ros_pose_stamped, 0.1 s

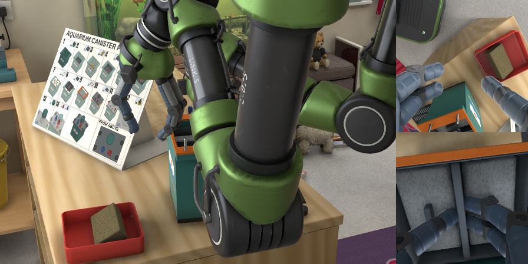R 493 -252 156, -7 4 -100, -66 75 8, 4, tips 0 -11 145, 12 10 147, -12 10 146. L 432 0 291, 0 0 -100, 98 21 0, 40, tips 0 30 146, 12 -28 146, -12 -28 147. Base. Camera -134 695 672, 51 -76 -40, -83 -55 -2
right_pose: {position: {x: 0.4935, y: -0.2525, z: 0.1562}, orientation: {x: 0.353, y: -0.935, z: -0.031, w: 0.028}}
right_gripper: {position: 0.0039}
right_thumb: {thumb_x: 0.0000, thumb_y: -0.0112, thumb_z: 0.1448}
right_index: {index_x: 0.0115, index_y: 0.0096, index_z: 0.1468}
right_middle: {middle_x: -0.0115, middle_y: 0.0100, middle_z: 0.1462}
left_pose: {position: {x: 0.4319, y: -0.0004, z: 0.2906}, orientation: {x: 0.627, y: 0.779, z: 0.003, w: 0.001}}
left_gripper: {position: 0.0401}
left_thumb: {thumb_x: 0.0000, thumb_y: 0.0295, thumb_z: 0.1458}
left_index: {index_x: 0.0115, index_y: -0.0276, index_z: 0.1465}
left_middle: {middle_x: -0.0115, middle_y: -0.0277, middle_z: 0.1466}
base: {forward: 0.0000, left: 0.0000, turn_left: 0.000}

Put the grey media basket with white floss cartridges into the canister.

right_pose: {position: {x: 0.4933, y: -0.2523, z: 0.1552}, orientation: {x: 0.353, y: -0.935, z: -0.031, w: 0.029}}
right_gripper: {position: 0.0091}
right_thumb: {thumb_x: 0.0000, thumb_y: -0.0147, thumb_z: 0.1447}
right_index: {index_x: 0.0115, index_y: 0.0130, index_z: 0.1467}
right_middle: {middle_x: -0.0115, middle_y: 0.0134, middle_z: 0.1461}
left_pose: {position: {x: 0.4321, y: -0.0006, z: 0.2906}, orientation: {x: 0.627, y: 0.779, z: 0.002, w: 0.000}}
left_gripper: {position: 0.0407}
left_thumb: {thumb_x: 0.0000, thumb_y: 0.0299, thumb_z: 0.1456}
left_index: {index_x: 0.0115, index_y: -0.0284, index_z: 0.1465}
left_middle: {middle_x: -0.0115, middle_y: -0.0282, middle_z: 0.1466}
base: {forward: 0.0000, left: -0.0002, turn_left: 0.000}
